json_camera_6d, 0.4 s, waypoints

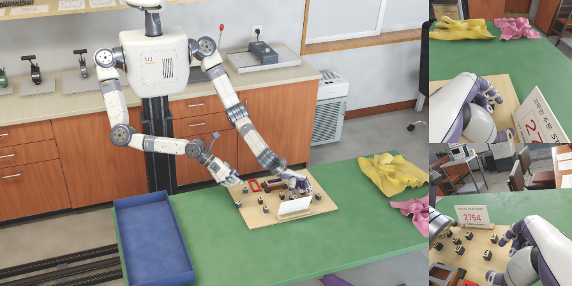R 103 145 1840, 74 41 54, 30 52 -80, 27, tips 15 18 124, 15 76 125, 6 44 74, -10 40 66, -21 39 60. L 368 228 1839, 25 97 -8, -92 22 -31, 27, tips 15 -17 124, 15 -76 126, 6 -43 74, -10 -40 66, -21 -39 60. Base. Camera 1260, -1 -84 -55
{"right": {"position": [0.103, 0.145, 1.840], "rotation": [0.607, -0.750, -0.263, 0.299, 0.523, -0.799], "gripper": 0.027, "thumb": [0.015, 0.018, 0.124], "index": [0.015, 0.076, 0.125], "middle": [0.006, 0.044, 0.074], "ring": [-0.010, 0.040, 0.066], "little": [-0.021, 0.039, 0.060]}, "left": {"position": [0.368, 0.228, 1.839], "rotation": [0.286, -0.148, -0.947, -0.925, 0.216, -0.313], "gripper": 0.027, "thumb": [0.015, -0.017, 0.124], "index": [0.015, -0.076, 0.126], "middle": [0.006, -0.043, 0.074], "ring": [-0.010, -0.040, 0.066], "little": [-0.021, -0.039, 0.060]}, "base": [0.000, 0.000, 0.000]}

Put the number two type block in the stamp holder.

{"right": {"position": [0.103, 0.145, 1.840], "rotation": [0.607, -0.750, -0.263, 0.299, 0.522, -0.799], "gripper": 0.028, "thumb": [0.014, 0.017, 0.124], "index": [0.015, 0.076, 0.125], "middle": [0.006, 0.044, 0.075], "ring": [-0.010, 0.040, 0.067], "little": [-0.021, 0.039, 0.060]}, "left": {"position": [0.327, 0.182, 1.867], "rotation": [0.218, -0.044, -0.975, -0.962, 0.155, -0.222], "gripper": 0.027, "thumb": [0.015, -0.017, 0.124], "index": [0.015, -0.076, 0.126], "middle": [0.006, -0.043, 0.074], "ring": [-0.010, -0.040, 0.066], "little": [-0.021, -0.039, 0.060]}, "base": [0.000, 0.000, 0.000]}
